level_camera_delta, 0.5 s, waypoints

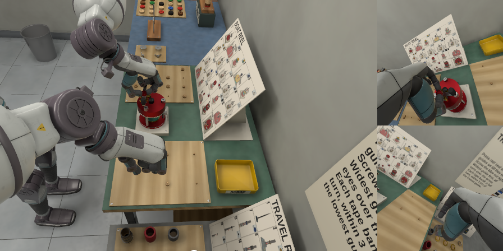R -62 539 285, 0 100 0, 100 0 6, 11, tips 22 36 153, 23 80 155, 9 55 92. L -106 586 596, -1 100 0, -88 0 -47, 2, tips 25 -41 132, 28 -74 135, 9 -54 88. Base. Camera 728, 6 78 62, 100 -8 0

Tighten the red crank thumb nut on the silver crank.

R500500500500499500499t499500500i500500500m500501500 L503499498499605500498t500494498i500508497m500500492 B500500500
